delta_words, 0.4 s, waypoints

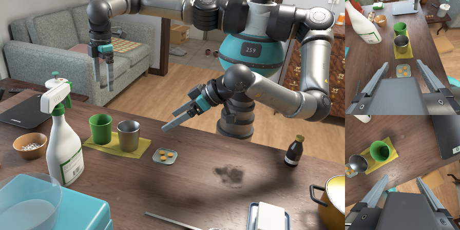R -208 400 857, 0 100 1, -65 -1 76, 80. L 24 422 676, -67 71 22, 32 1 95, 80. Camera 1292, 3 51 86, 100 -6 0

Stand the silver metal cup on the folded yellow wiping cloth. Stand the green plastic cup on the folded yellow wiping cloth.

R left 2 up 5 away 20 tipaway 0 L right 23 down 1 near 8 tipaway 0
